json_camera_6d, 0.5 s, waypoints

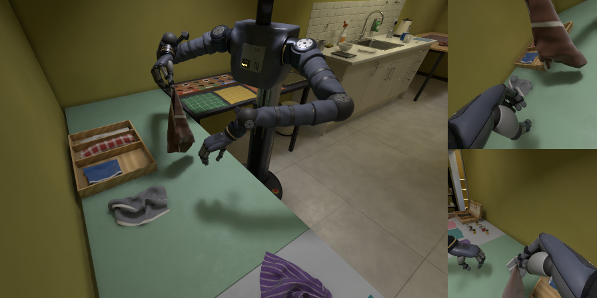R -207 -247 862, 33 93 13, -51 29 -81, 0, tips 13 47 124, 22 49 125, 3 49 125, -12 47 122, -28 49 109. L -43 36 851, -10 77 63, 99 4 11, 27, tips 15 -28 124, 21 -70 125, 4 -70 125, -13 -70 122, -28 -72 109. Base. Camera 732, 2 -79 -61
{"right": {"position": [-0.207, -0.247, 0.862], "rotation": [0.792, -0.204, -0.576, -0.512, 0.292, -0.808], "gripper": 0.000, "thumb": [0.013, 0.047, 0.124], "index": [0.022, 0.049, 0.125], "middle": [0.003, 0.049, 0.125], "ring": [-0.012, 0.047, 0.122], "little": [-0.028, 0.049, 0.109]}, "left": {"position": [-0.043, 0.036, 0.851], "rotation": [-0.063, -0.638, 0.767, 0.993, 0.036, 0.111], "gripper": 0.027, "thumb": [0.015, -0.028, 0.124], "index": [0.021, -0.070, 0.125], "middle": [0.004, -0.070, 0.125], "ring": [-0.013, -0.070, 0.122], "little": [-0.028, -0.072, 0.109]}, "base": [0.000, 0.000, 0.000]}

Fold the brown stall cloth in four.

{"right": {"position": [-0.201, -0.247, 0.861], "rotation": [0.838, -0.298, -0.458, -0.355, 0.339, -0.871], "gripper": 0.000, "thumb": [0.018, 0.072, 0.112], "index": [0.019, 0.033, 0.118], "middle": [0.005, 0.043, 0.122], "ring": [-0.012, 0.047, 0.122], "little": [-0.027, 0.049, 0.109]}, "left": {"position": [-0.044, 0.031, 0.857], "rotation": [-0.089, -0.774, 0.627, 0.987, 0.016, 0.159], "gripper": 0.030, "thumb": [0.015, -0.025, 0.124], "index": [0.021, -0.069, 0.125], "middle": [0.004, -0.070, 0.125], "ring": [-0.013, -0.070, 0.122], "little": [-0.028, -0.072, 0.109]}, "base": [0.000, 0.000, 0.000]}
